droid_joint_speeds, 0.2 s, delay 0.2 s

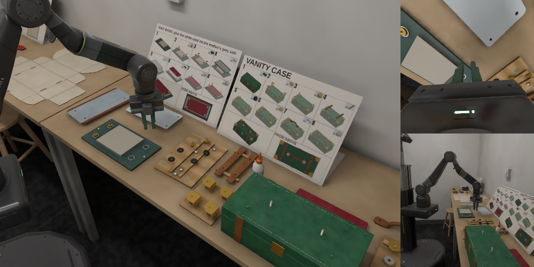R joints -6 48 77 0 55 114, 619 -4 61, 0 0 -100, 95 -30 0, 16. Torso joints 426. Base. Camera 312 -955 834, 37 68 -64, 88 -48 0

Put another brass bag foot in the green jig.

[0.28, 0.32, -0.66, 0.00, 0.33, -0.09, 0.85, 0.000, 0.000, 0.000, 0.00]
